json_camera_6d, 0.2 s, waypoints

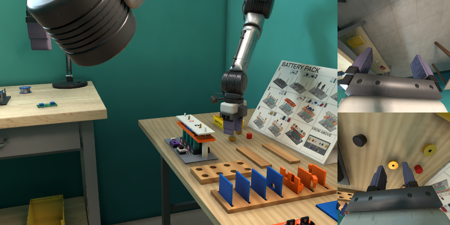R 231 61 1256, 1 96 26, 68 -20 70, 41. L -228 -143 701, 1 96 26, -23 26 -94, 94. Base. Camera 439, -1 -96 -26
{"right": {"position": [0.231, 0.061, 1.256], "rotation": [-0.730, -0.171, 0.662, 0.684, -0.199, 0.702], "gripper": 0.041}, "left": {"position": [-0.228, -0.143, 0.701], "rotation": [0.974, 0.047, -0.223, -0.227, 0.261, -0.938], "gripper": 0.094}, "base": [0.000, 0.000, 0.000]}

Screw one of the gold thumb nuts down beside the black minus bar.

{"right": {"position": [0.231, 0.072, 1.260], "rotation": [-0.729, -0.172, 0.663, 0.685, -0.199, 0.701], "gripper": 0.041}, "left": {"position": [-0.228, -0.143, 0.701], "rotation": [0.974, 0.047, -0.223, -0.227, 0.261, -0.938], "gripper": 0.094}, "base": [0.000, 0.000, 0.000]}
